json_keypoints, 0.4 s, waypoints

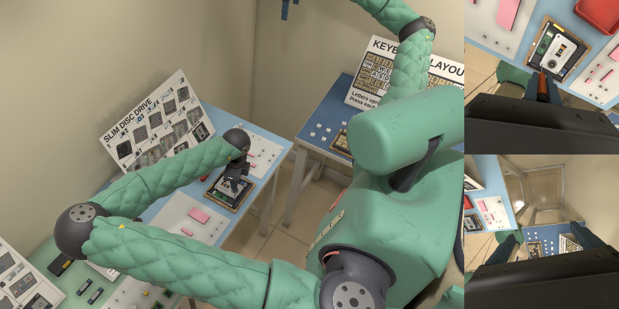R 543 -718 1226, 0 0 -100, 0 -100 0, 110. L 483 -136 908, 0 0 -100, 16 -99 0, 15. Camera 174 535 1978, 27 -57 -78, -90 -44 0
{"right": {"points": [543.3, -718.0, 1345.8, 543.2, -652.8, 1225.9, 543.1, -782.8, 1225.8]}, "left": {"points": [482.8, -135.9, 1027.5, 485.5, -153.0, 907.5, 479.7, -118.1, 907.6]}}

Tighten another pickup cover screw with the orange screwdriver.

{"right": {"points": [543.6, -718.0, 1345.4, 543.4, -652.9, 1225.5, 543.4, -782.9, 1225.4]}, "left": {"points": [482.9, -136.4, 1026.4, 494.8, -143.5, 906.3, 469.8, -129.0, 906.5]}}
